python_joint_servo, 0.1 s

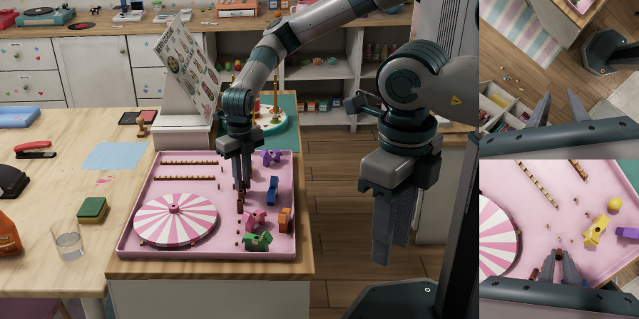R joints 55 35 -84 97 -120 80 125, 550 -177 796, 0 0 -100, -87 -48 0, 17. L joints 36 87 -30 129 91 -96 170, 397 474 1094, 0 0 -100, -78 -63 0, 42. Torso joints 823. Base. Camera 647 1000 1570, -7 -86 -50, -99 11 -5
right.servo_j([0.962, 0.610, -1.460, 1.700, -2.099, 1.399, 2.174])
right.gripper.move(0.017)
left.servo_j([0.620, 1.512, -0.532, 2.249, 1.586, -1.667, 2.961])
left.gripper.move(0.042)
torso.move(0.823)
base.move(0.000, 0.000, 0.000)

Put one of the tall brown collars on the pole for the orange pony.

right.servo_j([0.970, 0.614, -1.457, 1.712, -2.092, 1.410, 2.178])
right.gripper.move(0.000)
